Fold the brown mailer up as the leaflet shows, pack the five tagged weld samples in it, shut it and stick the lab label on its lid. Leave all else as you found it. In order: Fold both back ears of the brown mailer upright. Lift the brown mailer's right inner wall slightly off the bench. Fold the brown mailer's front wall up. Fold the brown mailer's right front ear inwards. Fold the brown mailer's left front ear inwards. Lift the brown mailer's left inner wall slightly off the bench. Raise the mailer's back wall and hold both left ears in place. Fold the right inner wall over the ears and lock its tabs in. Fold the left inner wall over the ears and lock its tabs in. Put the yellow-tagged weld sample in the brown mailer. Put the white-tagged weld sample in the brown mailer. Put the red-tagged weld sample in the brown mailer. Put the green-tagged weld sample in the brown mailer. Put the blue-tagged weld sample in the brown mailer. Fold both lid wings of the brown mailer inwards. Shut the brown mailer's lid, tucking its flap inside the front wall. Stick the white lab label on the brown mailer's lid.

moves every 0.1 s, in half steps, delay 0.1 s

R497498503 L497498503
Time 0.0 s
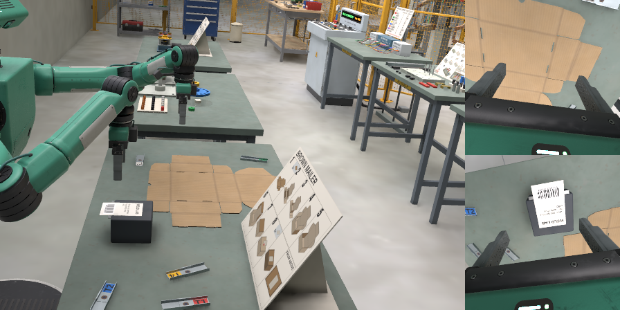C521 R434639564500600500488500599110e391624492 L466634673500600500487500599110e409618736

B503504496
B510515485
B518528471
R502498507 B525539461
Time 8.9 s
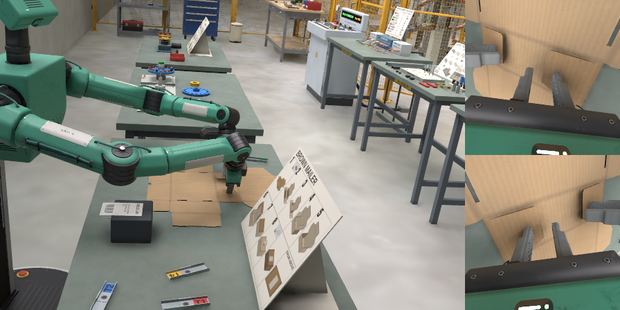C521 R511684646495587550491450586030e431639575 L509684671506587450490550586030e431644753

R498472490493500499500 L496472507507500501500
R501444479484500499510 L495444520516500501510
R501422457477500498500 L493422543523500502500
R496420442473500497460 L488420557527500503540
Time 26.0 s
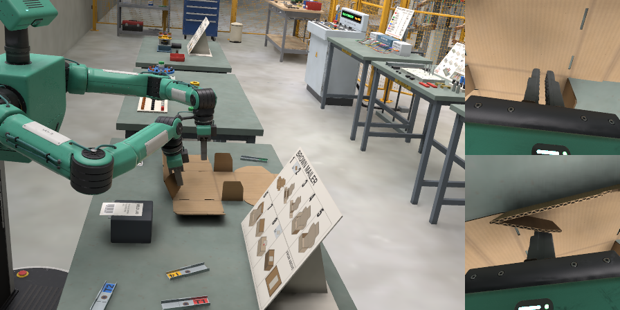C521 R471679637520596519484484597000e421631542 L486668674509599495490506599000e434628754

R532414486489498506540 L425466561497490489500e458488587
R550438508487500502540 L416484564500494489500
R568474533484500496540 L416490561500498489500
R574512547484500494540 L409494552501500490500
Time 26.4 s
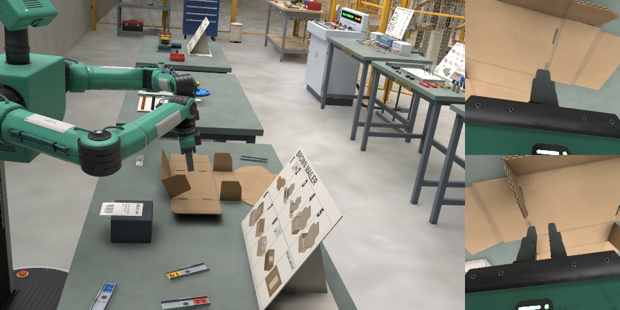C521 R480664637517598511483492598030e425621548 L471662686518598493483510598000e425625771

R564542548487500493540 L398496539501500493500
R541564541494500495537 L392498517501500493500
R522576532 L395502501
R514582524 L409524495501500499500e485508516
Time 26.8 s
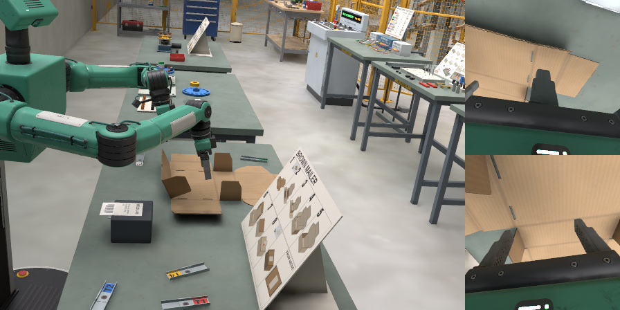C521 R492674646520598503483500599096e431621564 L451661693525597493484511598000e416626784

R509580519 L430550496501500499500
R506558514 L457574499
R502534504 L477580501
R499522499 L490552502
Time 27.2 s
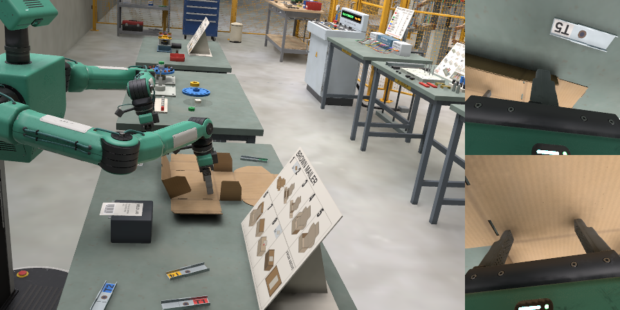C521 R494688650520598504483500599096e432629570 L439673693526596494484510598000e413630787

R498522496 L494518500
R497520497
R497520497499500501500 L500500497
hold
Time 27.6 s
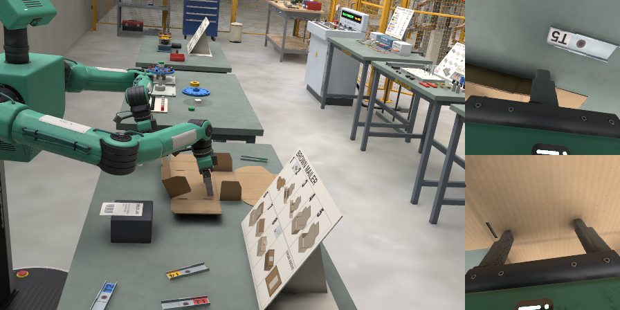C521 R494689650522598504483500599096e432630570 L438677693526596494484510598000e411633788

hold
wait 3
L501498496
hold
hold
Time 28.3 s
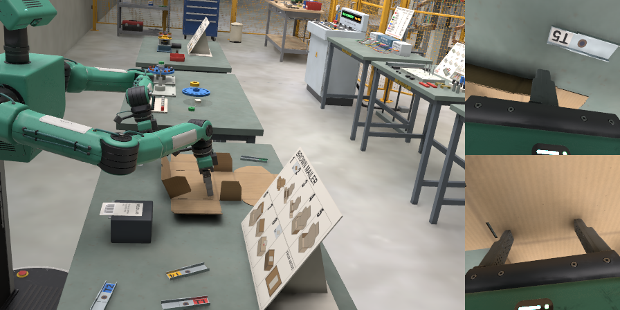C521 R494689650521598504483500599096e432630570 L438677693526596494484510598000e411633787

hold
L514510505500502500500
L530522509500504500500
L537530513500506500500
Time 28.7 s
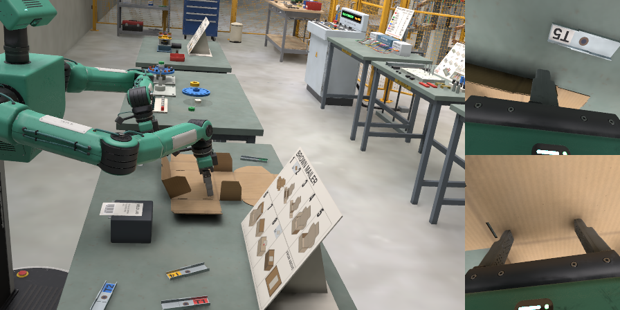C521 R494689650521598504483500599096e432630570 L440679693525597494485510598000e411634787

L537526513500506500500
L547506519
L560488520e500484503
L571484511
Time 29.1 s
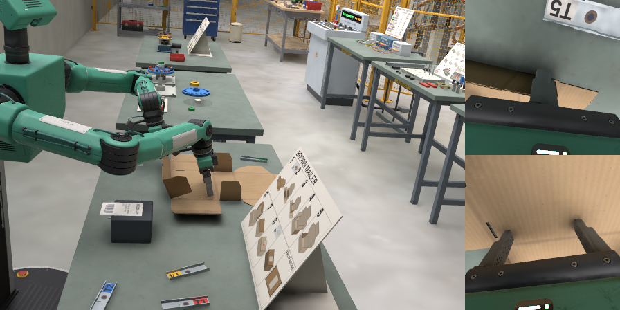C521 R494689650521598504483500599096e432630570 L449682697525597493488510599000e409635789

L573490494
L567496475499500499500
L558498461497500497500
L542500449496500499500
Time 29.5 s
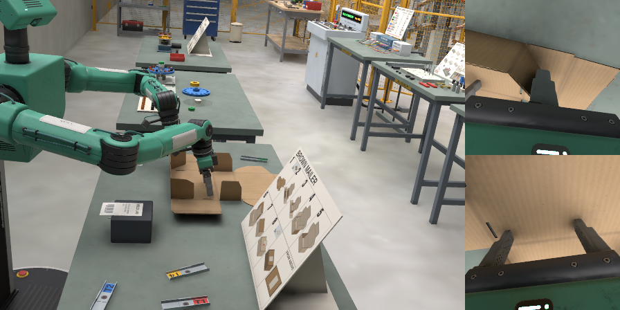C521 R494689650521598504483500599096e432630570 L463681695525597492488511599000e413633786

L529500442496500499500
L510500439494500497500
L496498439494500497500e527504462
L482500443496500499500
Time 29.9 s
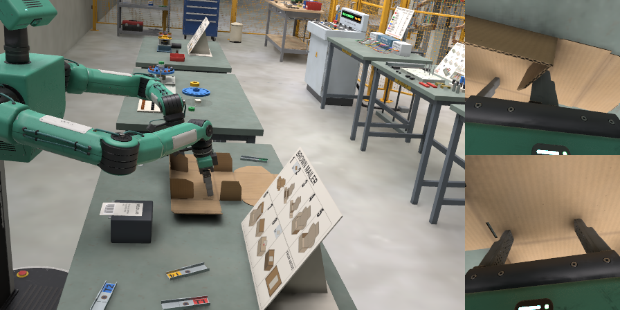C521 R494689650521598504483500599096e432630570 L468681683526596489488515598000e420635777

L474504449496500499500
L469512457
L468514467
L478510482
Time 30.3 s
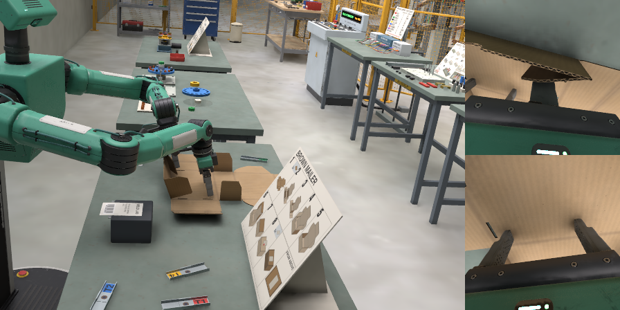C521 R494689650521598504483500599096e432630570 L463682674526596487488517598000e424637771

L494498495
L513466509503500506500
L528432523507500510500
L532410533509502511500e510444501
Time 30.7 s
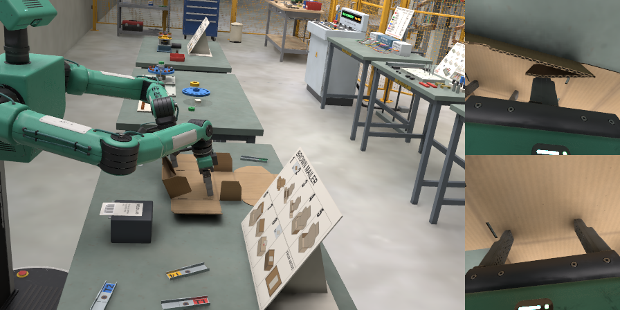C521 R494689650521598504483500599096e432630570 L463678674524596488488515598000e425637769

L530410544506502511500e503442508
L527434571506502511500
L524470595506500514500
L523492611505500515500
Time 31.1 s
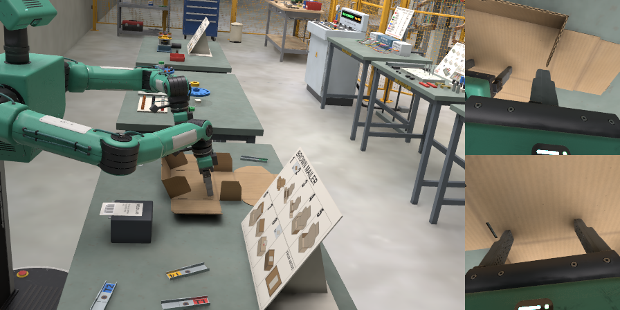C521 R494689650521598504483500599096e432630570 L469663686516598492488510599000e425626772

L521500610505500515500
L520504611505502515500
L516510610505502513500
L510526607506500511500e462502541
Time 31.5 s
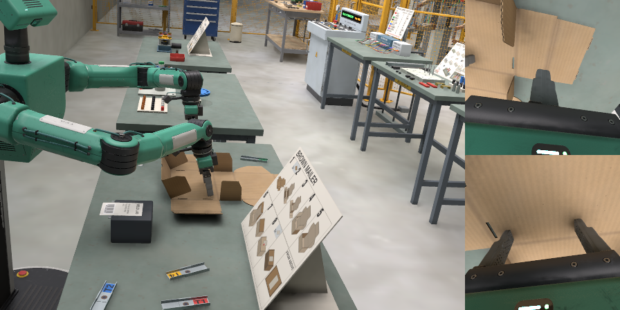C521 R494689650521598504483500599096e432630570 L474663709505600495488506599000e417625783

L505546597509500508500e463506537
L499566589512500505500e463514534
L493572575511500502500e470516527
L493548546
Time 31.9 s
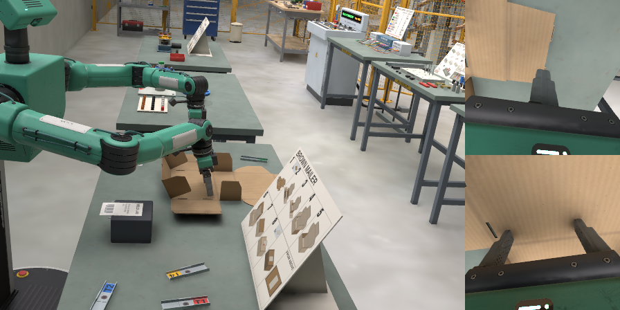C521 R494689650521598504483500599096e432630570 L474674729500600501488499599000e408627792

L496518516
L499500499503500500500
hold
L500498497
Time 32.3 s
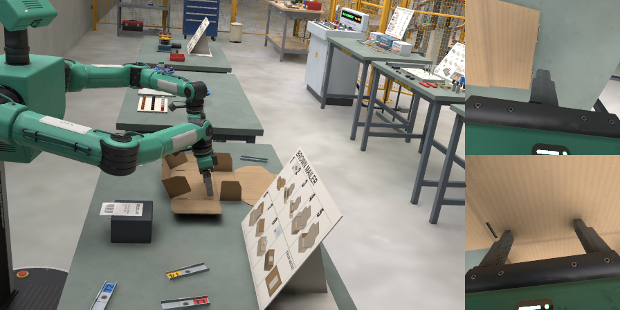C521 R494689650521598504483500599096e432630570 L473679733499600504488496599000e405628794

L500504497
L499532499
L496560499
L496558499
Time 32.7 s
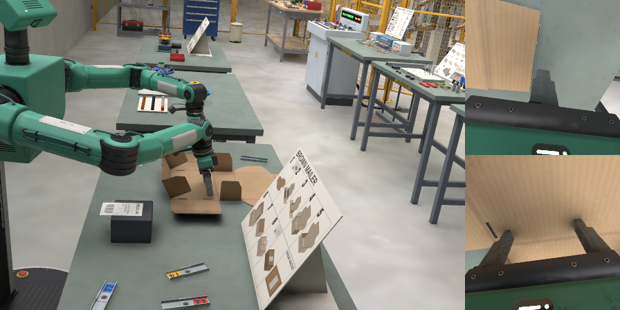C521 R494689650521598504483500599096e432630570 L473683733499600504488496599000e405629794

L501536496
L504516487
L502506480
L502502480
